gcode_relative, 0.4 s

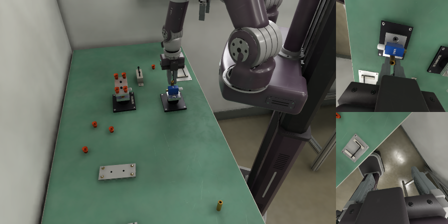R 322 -433 1066, 0 0 -100, 0 -100 0, 94. L 356 -27 922, 0 0 -100, 86 51 0, 12. Base. Camera 74 808 1554, 25 -69 -68, -94 -34 -1

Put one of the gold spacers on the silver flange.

T2 G91 G1 X-0.4 Y1.8 Z-4.4 A0.0 B0.0 C0.0 S0.0
